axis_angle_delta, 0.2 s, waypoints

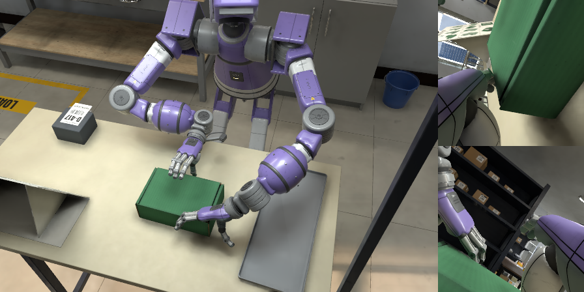R 521 -43 912, 75 -3 -66, 66 -2 75, 96, tips 16 -37 105, 21 129 107, 4 130 108, -13 131 104. L 671 62 849, 51 -13 -85, 9 99 -10, 96, tips 15 36 107, 20 -129 107, 4 -130 108, -12 -131 105. Base. Camera 1225 286 1916, -64 -20 -74, -28 96 -2

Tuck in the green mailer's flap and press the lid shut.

right position: 0.3 -0.1 0.7; rotation: -0.03 -1.00 0.00 6.3; thumb: 0.0 0.3 0.3; index: 0.0 0.0 0.0; middle: 0.0 0.0 0.0; ring: 0.0 -0.1 0.1
left position: -0.1 0.0 -0.1; rotation: 0.38 0.21 -0.90 1.0; gripper: 9.6; thumb: 0.0 0.0 0.0; index: 0.6 -0.1 0.0; middle: 0.0 0.0 0.0; ring: 0.0 0.0 0.0
base: 0.0 0.0 0.0
